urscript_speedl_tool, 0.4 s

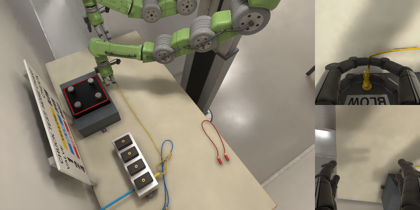R -310 709 861, 0 100 0, 65 0 -76, 126, tips 18 -74 147, 18 74 147, -18 74 147, -18 -74 147. L -263 860 658, 0 100 0, 47 0 -89, 0, tips 19 9 131, 18 -4 131, -18 -13 130, -18 10 129. Base. Camera 895, 1 86 51, 100 -1 0

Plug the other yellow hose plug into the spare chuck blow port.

speedl(in_tool([0.001, 0.000, 0.000, 0.00, 0.00, 0.00]), a=5) # right
rq_move(0) # right
set_thumb([0.000, 0.000, 0.000]) # right
set_index([0.000, 0.000, 0.000]) # right
set_middle([0.000, 0.000, 0.000]) # right
set_ring([0.000, 0.000, 0.000]) # right
speedl(in_tool([-0.006, 0.002, -0.001, 0.00, 0.00, 0.00]), a=5) # left
rq_move(255) # left
set_thumb([0.000, 0.000, 0.000]) # left
set_index([0.000, 0.000, 0.000]) # left
set_middle([0.000, 0.000, 0.000]) # left
set_ring([0.000, 0.000, 0.000]) # left
set_base([0.000, 0.000, 0.000])
